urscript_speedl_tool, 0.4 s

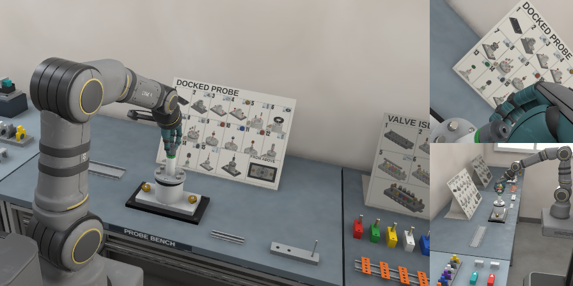R -70 550 948, 0 100 -1, 31 1 95, 19, tips 12 23 104, 20 54 105, 5 56 105. Base. Camera 1592, 5 48 87, 100 -9 0

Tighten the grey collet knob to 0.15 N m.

speedl(in_tool([0.000, 0.000, 0.000, -0.01, 0.01, 1.55]), a=5)
rq_move(241)
set_thumb([0.000, 0.000, 0.000])
set_index([0.000, 0.000, 0.000])
set_middle([0.000, 0.000, 0.000])
set_base([0.000, 0.000, 0.000])
